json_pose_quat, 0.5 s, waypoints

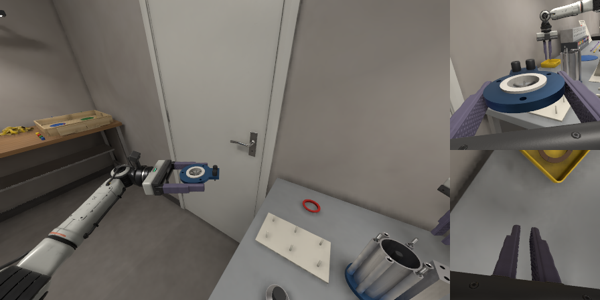R 399 -647 104, 1 -3 -100, -100 7 -1, 16. L 562 54 216, -3 -100 0, -100 3 0, 100. Base. Camera 161 -4 534, 87 -4 -48, -4 -100 0
{"right": {"position": [0.399, -0.647, 0.104], "rotation": [0.006, 0.682, -0.732, 0.015], "gripper": 0.016}, "left": {"position": [0.562, 0.054, 0.216], "rotation": [0.508, 0.494, -0.507, 0.491], "gripper": 0.100}, "base": [0.000, 0.000, 0.000]}

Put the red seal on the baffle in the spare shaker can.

{"right": {"position": [0.483, -0.536, 0.107], "rotation": [0.000, 0.681, -0.732, 0.002]}, "left": {"position": [0.562, 0.054, 0.217], "rotation": [0.508, 0.493, -0.507, 0.491], "gripper": 0.091}}
